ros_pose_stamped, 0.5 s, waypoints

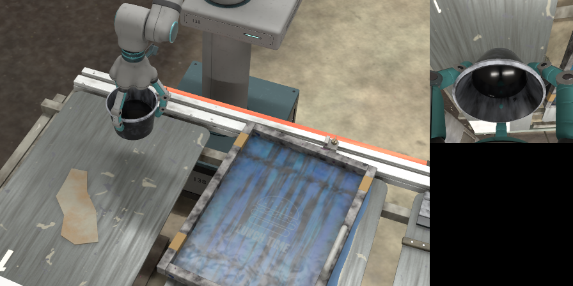R 600 -54 177, 14 0 -99, 58 81 8, 114, tips 0 -69 179, 55 31 179, -58 33 179. Camera 1776 605 1592, -62 -22 -76, -36 93 2
pose: {position: {x: 0.6004, y: -0.0544, z: 0.1766}, orientation: {x: 0.306, y: 0.950, z: 0.020, w: 0.068}}
gripper: {position: 0.1135}
thumb: {thumb_x: 0.0000, thumb_y: -0.0691, thumb_z: 0.1791}
index: {index_x: 0.0551, index_y: 0.0308, index_z: 0.1788}
middle: {middle_x: -0.0585, middle_y: 0.0335, middle_z: 0.1789}

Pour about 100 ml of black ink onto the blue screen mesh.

pose: {position: {x: 0.5978, y: 0.0704, z: 0.1785}, orientation: {x: 0.347, y: 0.935, z: 0.020, w: 0.068}}
gripper: {position: 0.0991}
thumb: {thumb_x: 0.0000, thumb_y: -0.0505, thumb_z: 0.1772}
index: {index_x: 0.0288, index_y: 0.0168, index_z: 0.1729}
middle: {middle_x: -0.0321, middle_y: 0.0184, middle_z: 0.1739}
